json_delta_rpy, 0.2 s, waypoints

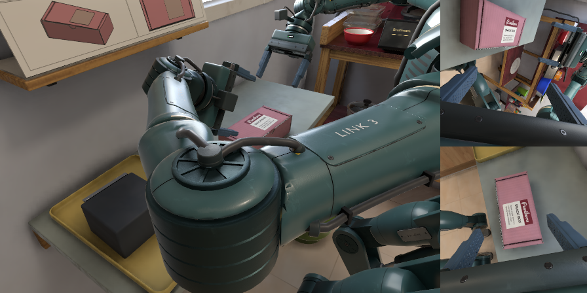R 451 -50 168, -1 64 -77, 100 2 0, 101. L 405 174 189, -4 -85 -52, 3 -52 85, 110. Base. Camera 68 621 475, 54 -61 -58, -76 -65 -2

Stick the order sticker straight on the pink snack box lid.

{"right": {"position": {"x": -2.1, "y": -28.4, "z": 17.8}, "rotation": {"roll": 1.8, "pitch": 0.0, "yaw": 0.5}, "grip": 1.00}, "left": {"position": {"x": 0.0, "y": -0.1, "z": 0.3}}}
